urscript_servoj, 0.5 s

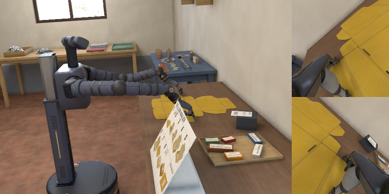R joints 95 30 -112 55 87 -45 31, 754 -264 792, -2 0 -100, 100 0 -2, 73, tips 15 -13 123, 15 106 123, 6 44 75, -10 40 66, -21 39 59. L joints 66 22 -44 57 38 -70 21, 754 226 796, 0 -2 -100, -100 1 0, 96, tips 15 12 123, 21 -106 124, 4 -107 125, -13 -107 122, -28 -104 102. Torso joints 531. Base. Camera 444 -2010 1517, 4 95 -31, 100 -6 -6
servoj([1.6667, 0.5243, -1.9555, 0.9523, 1.5230, -0.7800, 0.5457]) # right
rq_move(62) # right
set_thumb([0.015, -0.013, 0.123]) # right
set_index([0.015, 0.106, 0.123]) # right
set_middle([0.006, 0.044, 0.075]) # right
set_ring([-0.010, 0.040, 0.066]) # right
set_little([-0.021, 0.039, 0.059]) # right
servoj([1.1576, 0.3844, -0.7633, 0.9977, 0.6719, -1.2245, 0.3612]) # left
rq_move(0) # left
set_thumb([0.015, 0.012, 0.123]) # left
set_index([0.021, -0.106, 0.124]) # left
set_middle([0.004, -0.107, 0.125]) # left
set_ring([-0.013, -0.107, 0.122]) # left
set_little([-0.028, -0.104, 0.102]) # left
set_torso([0.531])
set_base([0.000, 0.000, 0.0000])

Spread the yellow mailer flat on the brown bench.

servoj([1.7838, 0.7062, -2.0611, 1.3629, 1.3349, -0.7783, 0.8422]) # right
rq_move(65) # right
set_thumb([0.015, -0.012, 0.123]) # right
set_index([0.015, 0.105, 0.124]) # right
set_middle([0.006, 0.043, 0.074]) # right
set_little([-0.022, 0.039, 0.059]) # right
servoj([1.0257, 0.5514, -0.7664, 1.3977, 0.6892, -1.3570, 0.5265]) # left
set_middle([0.004, -0.104, 0.126]) # left
set_torso([0.529])
set_base([0.000, 0.000, 0.0001])
